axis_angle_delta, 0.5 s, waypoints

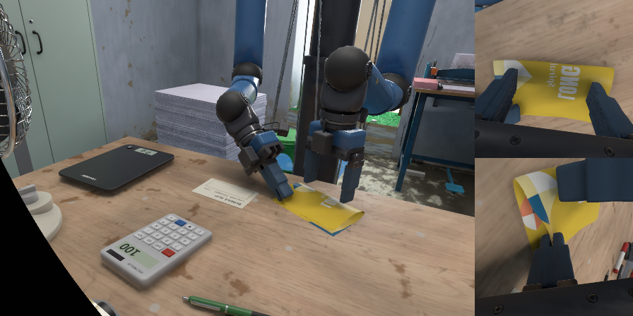R 469 58 18, 31 71 -63, 26 57 78, 2. L 439 137 42, 1 0 -100, 50 87 1, 84. Camera 1008 217 325, -83 -41 -39, -46 89 3

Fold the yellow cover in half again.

right position: 0.0 0.0 -0.7; rotation: -0.98 0.19 0.05 0.8; gripper: 0.0
left position: 2.6 -0.4 0.1; rotation: 0.01 0.03 -1.00 18.3; gripper: 8.8
